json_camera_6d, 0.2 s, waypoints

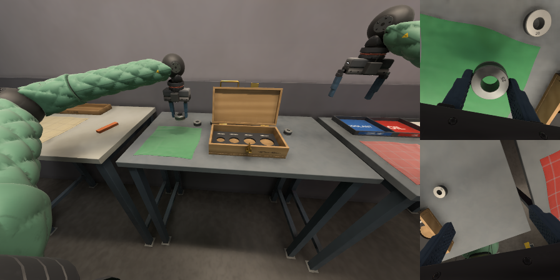R 539 -175 539, 0 82 57, 96 15 -23, 110. L -145 -122 675, 0 82 57, 100 5 -6, 51. Head 16 34. Camera 384, 0 -82 -57
{"right": {"position": [0.539, -0.175, 0.539], "rotation": [0.276, -0.544, 0.792, 0.961, 0.154, -0.229], "gripper": 0.110}, "left": {"position": [-0.145, -0.122, 0.675], "rotation": [0.078, -0.565, 0.821, 0.997, 0.046, -0.063], "gripper": 0.051}, "head": [0.280, 0.593]}

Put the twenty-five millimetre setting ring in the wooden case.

{"right": {"position": [0.540, -0.174, 0.540], "rotation": [0.276, -0.545, 0.792, 0.961, 0.154, -0.229], "gripper": 0.110}, "left": {"position": [-0.066, -0.084, 0.604], "rotation": [0.088, -0.566, 0.819, 0.996, 0.046, -0.075], "gripper": 0.041}, "head": [0.278, 0.593]}
